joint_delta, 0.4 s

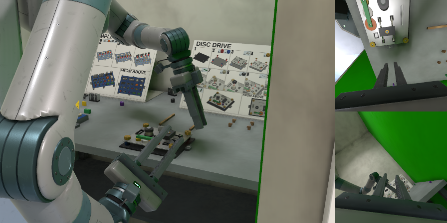R joints -39 37 -36 99 23 74 -148, 221 -216 169, 81 36 46, 58 -43 -69, 30. L joints 50 27 -88 121 37 -78 41, 443 -1 95, 21 -27 -94, 79 61 0, 21. Torso joints 929. Base. Camera -197 -957 512, 46 83 -31, 88 -48 1

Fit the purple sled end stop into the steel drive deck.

R500500500500500501500500 L539348522305544512477500 B500500500
